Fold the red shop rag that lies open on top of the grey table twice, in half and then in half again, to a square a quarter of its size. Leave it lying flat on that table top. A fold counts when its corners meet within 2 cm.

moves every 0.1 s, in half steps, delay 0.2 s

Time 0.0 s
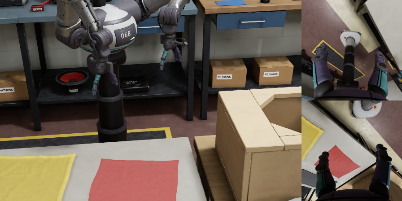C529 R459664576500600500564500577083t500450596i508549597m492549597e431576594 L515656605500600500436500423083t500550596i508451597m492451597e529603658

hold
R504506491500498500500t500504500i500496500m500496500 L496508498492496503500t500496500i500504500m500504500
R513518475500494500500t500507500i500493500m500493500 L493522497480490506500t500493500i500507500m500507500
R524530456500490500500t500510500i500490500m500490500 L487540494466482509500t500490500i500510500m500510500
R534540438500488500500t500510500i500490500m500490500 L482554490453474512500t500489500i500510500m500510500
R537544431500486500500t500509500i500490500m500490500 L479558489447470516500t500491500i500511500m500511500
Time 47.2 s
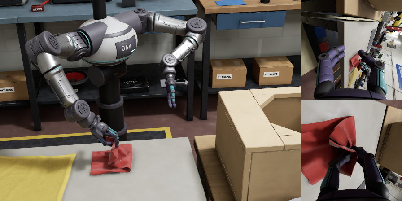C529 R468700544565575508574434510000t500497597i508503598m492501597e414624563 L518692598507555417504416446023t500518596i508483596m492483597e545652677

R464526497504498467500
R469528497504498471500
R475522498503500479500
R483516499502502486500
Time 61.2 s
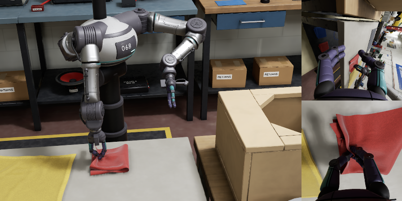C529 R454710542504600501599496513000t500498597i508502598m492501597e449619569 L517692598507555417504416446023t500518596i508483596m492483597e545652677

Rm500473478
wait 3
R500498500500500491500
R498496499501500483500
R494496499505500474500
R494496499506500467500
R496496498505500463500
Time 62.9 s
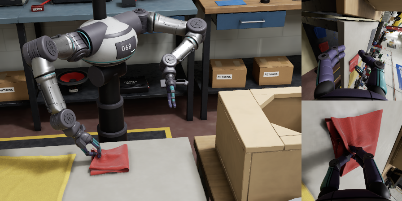C529 R453708541559581508580441511000t500498597i508502598m492501597e411627563 L518692598507555417504416446023t500518596i508483596m492483597e545652677

R496500498505500465500
R496500498504500471500
R496500500503500477500
R497500501501500487500
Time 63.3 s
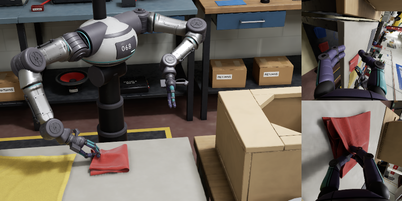C529 R452708541580560511559420508000t500498596i508502598m492501597e399640566 L517692598507555417504416446023t500518596i508483596m492483597e545652677

hold
R500500500501500498500
hold
hold
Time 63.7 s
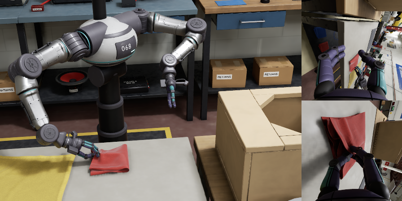C529 R452708541584553511552415508000t500498596i508502598m492501597e397642566 L517692598507555417504416446023t500518596i508483596m492483597e545652677

R500498500t500531469i500471477
Rt500523479i500480485m500481486
Rt500505494i500498496m500500497
Rt500487499i500512499m500514499
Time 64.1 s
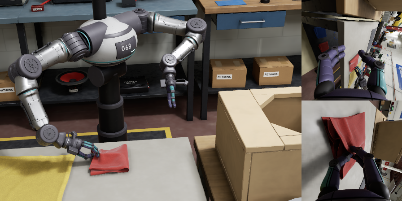C529 R452708541584553511552415507000t500498596i508502598m492501597e397642566 L517692598507555417504416446023t500518596i508483596m492483597e545652677

Rt500484500i500515499m500516500
Rt500483501i500515500m500517501
Rt500492501i500508501m500508501
Rt500498501i500502501m500502501
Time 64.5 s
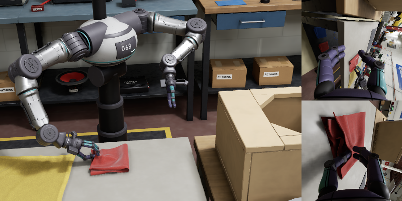C529 R452708541584553511552415507014t500487595i508512596m492512596e397642566 L517692598507555417504416446023t500518596i508483596m492483597e545652677

Rm500499500
Rt500501500
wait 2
R489494500
R477488497499498502500
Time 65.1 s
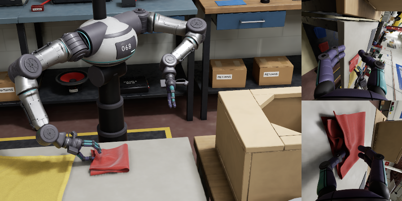C529 R452708541584553511552415507023t500483596i508517597m492516597e397642566 L517692598507555417504416446023t500518596i508483596m492483597e545652677

R471478496490484509500
R472470494480468515500
R482468496473456521500
R496472500470450524500
